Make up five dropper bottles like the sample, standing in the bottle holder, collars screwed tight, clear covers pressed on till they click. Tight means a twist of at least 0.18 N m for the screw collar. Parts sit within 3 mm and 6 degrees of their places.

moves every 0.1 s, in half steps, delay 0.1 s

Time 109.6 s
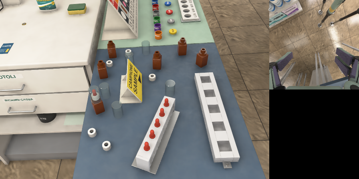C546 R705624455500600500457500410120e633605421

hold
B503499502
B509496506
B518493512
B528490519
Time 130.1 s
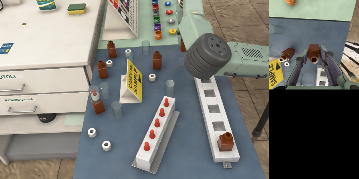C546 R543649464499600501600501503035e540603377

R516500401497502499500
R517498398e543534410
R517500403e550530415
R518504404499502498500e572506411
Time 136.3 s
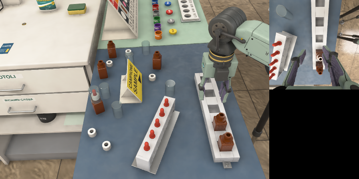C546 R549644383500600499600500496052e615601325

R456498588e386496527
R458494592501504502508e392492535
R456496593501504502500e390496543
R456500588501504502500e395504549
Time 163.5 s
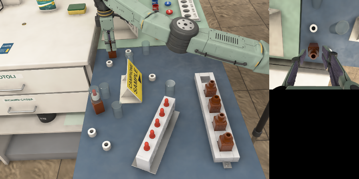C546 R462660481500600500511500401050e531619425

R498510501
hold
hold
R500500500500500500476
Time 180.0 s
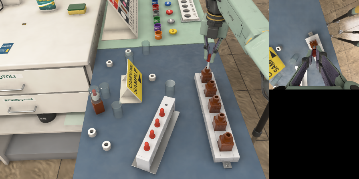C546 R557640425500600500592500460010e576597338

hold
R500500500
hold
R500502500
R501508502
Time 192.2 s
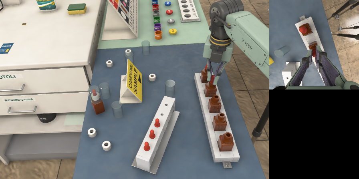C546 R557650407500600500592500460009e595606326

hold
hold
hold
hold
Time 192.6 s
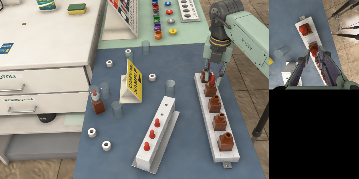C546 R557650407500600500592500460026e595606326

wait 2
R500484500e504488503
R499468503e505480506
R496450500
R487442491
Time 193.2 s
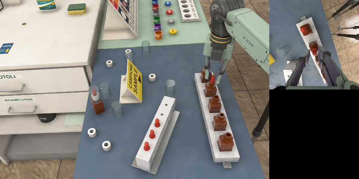C546 R557647407500600500592500460026e595604327

R464460473
R443484457
R430498448
R431504445
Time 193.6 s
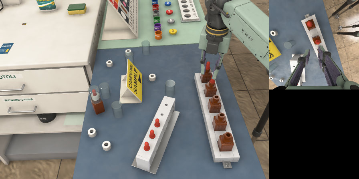C546 R550638401500600500592500460026e594604327

R431506445e505498497
R428504444e513480503
R429504441e502490504
R428506440
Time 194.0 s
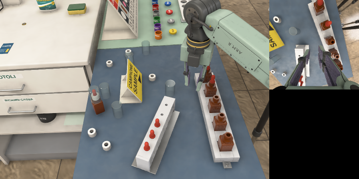C546 R535639389501600500592500460026e594605327

R429504441
R428502444
R430500448
R431502451
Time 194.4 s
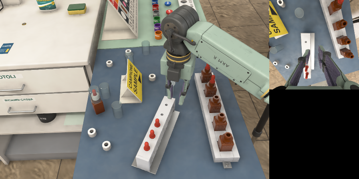C546 R520639377501600500592500460026e590607328

R439514457
R451526464
R473532477
R489532492
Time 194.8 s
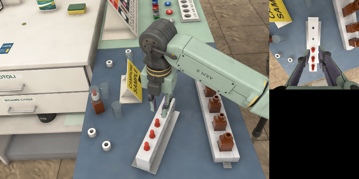C546 R507642367501600500592500460026e583609329

R499522498
hold
hold
hold
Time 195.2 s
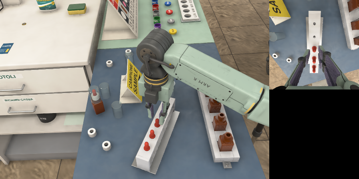C546 R506646366500600500592500460026e584612328

R501506502e506492499
R503514501e511486499
R501524497e513484500
R498530496e510496497
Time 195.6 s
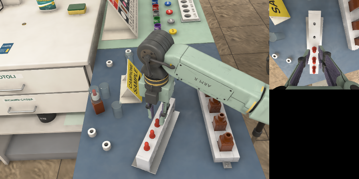C546 R506647366500600500592500460026e585610328

R498526496e505506496
R499518498e503508496
R500510500
hold
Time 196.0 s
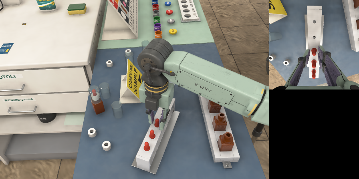C546 R506653365500600500592500460026e586610328

R500500500
R500500500500500500482
hold
hold
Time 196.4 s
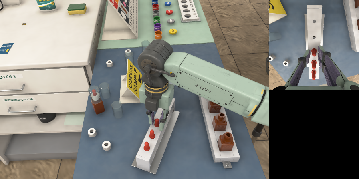C546 R506654365500600500592500460024e586610328

hold
hold
hold
R500500500500500500497
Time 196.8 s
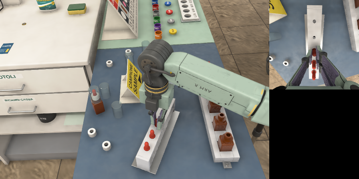C546 R506654365500600500592500460010e586610328

R500500500500500500497
R500500500500500500497
R500500500500500500497
R500500500500500500497
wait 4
R500486500
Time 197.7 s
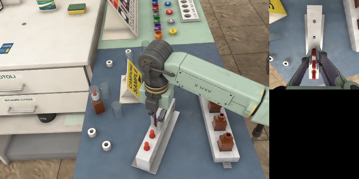C546 R506654365500600500592500460010e586610328

R501472502
R499454503
R496442502
R498430501
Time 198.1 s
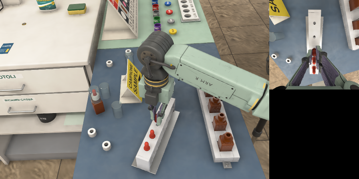C546 R506646366500600500592500460010e586608329

R504426500
R521440506
R537456513
R554478520
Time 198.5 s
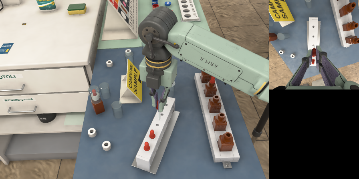C546 R509632367500600500592500460010e586601332

R569496526
R572504529
R570502530
R573500531
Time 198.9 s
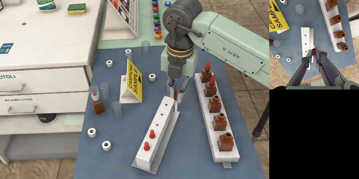C546 R523631373499600499592501460010e595599329

R573498531e538508486
R573498531
R571498532
R570498533
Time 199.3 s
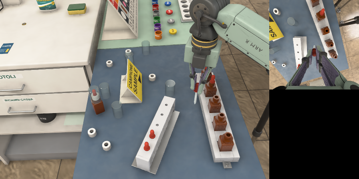C546 R539630380499600499592501460010e604600327

R570500535502500499497
R566502530
R556502524
R538512515e523502497
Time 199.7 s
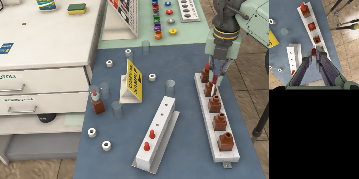C546 R553630386498600499592501460010e612600326

R520520508e514506497
R506514504
hold
R500500500
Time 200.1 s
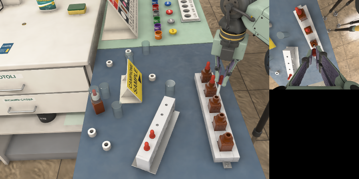C546 R557633388499600500592501460010e615601325

hold
hold
R497504499
R496508497
R497514499
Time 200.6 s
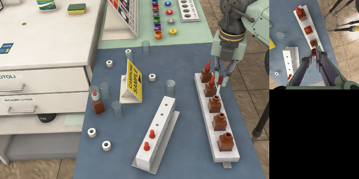C546 R557633388499600500592501460010e615601325

R497518499
R497522499
R497524499
R500524500
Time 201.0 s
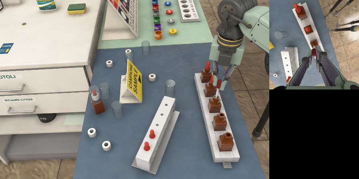C546 R556637388499600500592501460010e615603324

R501520502
R501516502
R500512500
hold
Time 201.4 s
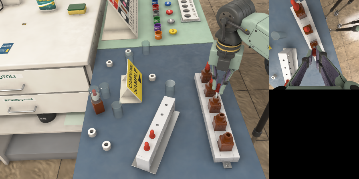C546 R556642388499600500592501460010e615606323

hold
hold
R502504499
R502510499
R500516500
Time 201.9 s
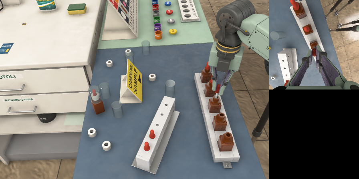C546 R557643388499600500592501460010e615606323

R500520500e504504498
R500524500e505506497
R499524498
R500518500
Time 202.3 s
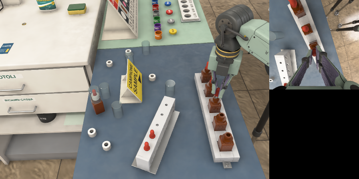C546 R557647388499600500592500460010e615608323

R500512500
hold
R502504499
hold
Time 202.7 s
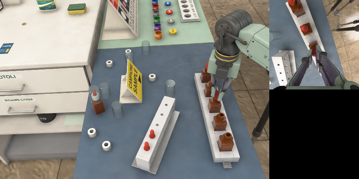C546 R557649388499600500592501460010e616609322

hold
R500504500499500498516
hold
hold
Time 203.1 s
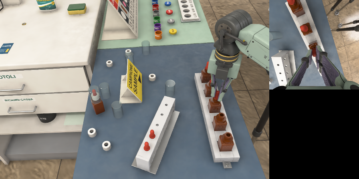C546 R557650388499600500592500460011e616609322

hold
hold
hold
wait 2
R500484500
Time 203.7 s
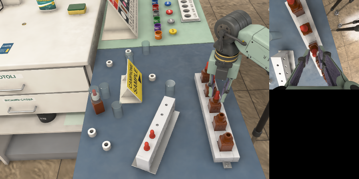C546 R557650388500600500592500460026e615609322

R498468501
R496452497
R489448492
R464466477e487488506
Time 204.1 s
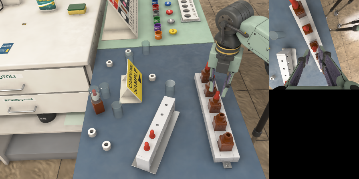C546 R556643387500600500592500460026e615606323

R439486463e475498503
R428496453500500500500e469504500
R427498451e469506500
R429502455e465506502
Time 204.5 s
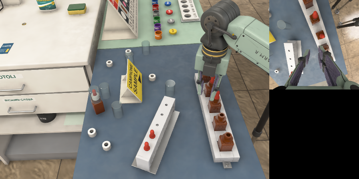C546 R543638379500600500592500460026e610605324

R426506458
R424506459
R423506457
R421504456
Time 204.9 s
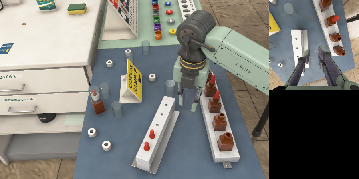C546 R527639369500600500592500460026e601607324

R422502458
R422504458
R422508458
R431516465
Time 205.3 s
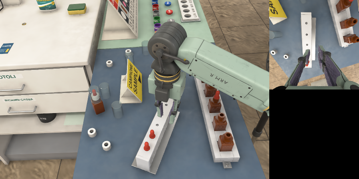C546 R510640360501600501592500460026e590608327

R447524473
R470532484
R488532495
R497520499
